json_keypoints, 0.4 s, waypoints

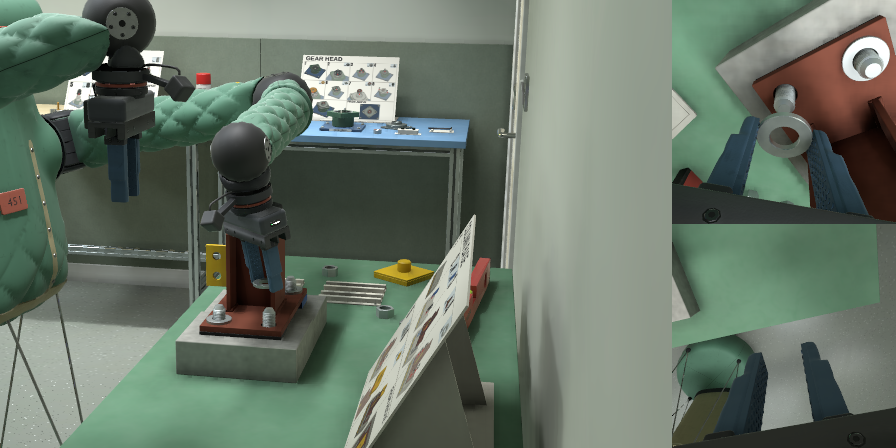R 659 -520 336, 0 0 -100, 14 -99 0, 28. L 746 -250 146, 12 17 -98, -83 56 0, 39. Camera 1267 -1611 602, -28 93 -24, 96 29 2
{"right": {"points": [659.2, -520.1, 455.6, 655.6, -496.2, 335.6, 662.5, -543.7, 335.6]}, "left": {"points": [731.3, -271.1, 263.6, 721.3, -233.8, 146.3, 769.9, -266.7, 146.4]}}

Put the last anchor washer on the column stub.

{"right": {"points": [658.9, -519.6, 455.9, 655.4, -495.8, 335.9, 662.3, -543.3, 335.9]}, "left": {"points": [731.6, -269.9, 256.3, 725.6, -235.3, 138.9, 766.2, -262.7, 139.0]}}
